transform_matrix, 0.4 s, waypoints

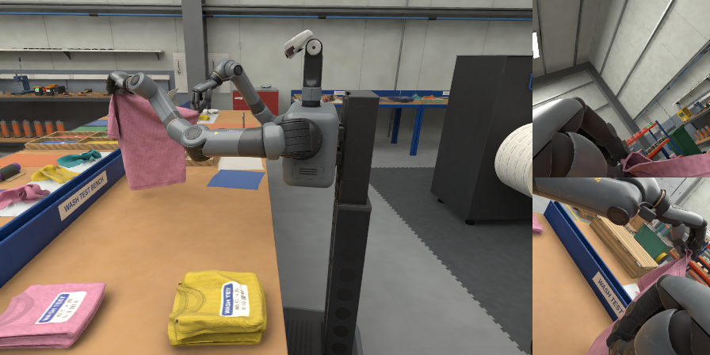R 526 -244 388, 13 11 -98, 75 64 17, 0, tips 19 47 121, 24 55 125, 6 50 121, -14 43 56. L 818 -106 469, 68 -39 -62, -54 31 -78, 0, tips 16 -47 120, 24 -57 125, 6 -50 122, -13 -49 121. Base. Camera 29 1125 606, 14 -93 -35, -99 -15 1
right matrix: -0.648 0.750 0.132 0.526 0.761 0.639 0.111 -0.244 -0.001 0.173 -0.985 0.388; gripper: 0.000; thumb: 0.019 0.047 0.121; index: 0.024 0.055 0.125; middle: 0.006 0.050 0.121; ring: -0.014 0.043 0.056
left matrix: -0.495 -0.539 0.681 0.818 -0.869 0.306 -0.389 -0.106 0.001 -0.785 -0.620 0.469; gripper: 0.000; thumb: 0.016 -0.047 0.120; index: 0.024 -0.057 0.125; middle: 0.006 -0.050 0.122; ring: -0.013 -0.049 0.121
base: 0.000 0.000 0.000

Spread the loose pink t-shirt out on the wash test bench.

right matrix: -0.655 0.746 0.123 0.515 0.756 0.647 0.104 -0.219 -0.002 0.161 -0.987 0.346; thumb: 0.021 0.070 0.109; index: 0.023 0.037 0.117; middle: 0.006 0.041 0.116; ring: -0.013 0.043 0.056
left matrix: -0.519 -0.548 0.656 0.807 -0.855 0.331 -0.400 -0.081 0.002 -0.768 -0.640 0.428; thumb: 0.021 -0.069 0.108; index: 0.022 -0.036 0.116; middle: 0.006 -0.045 0.120
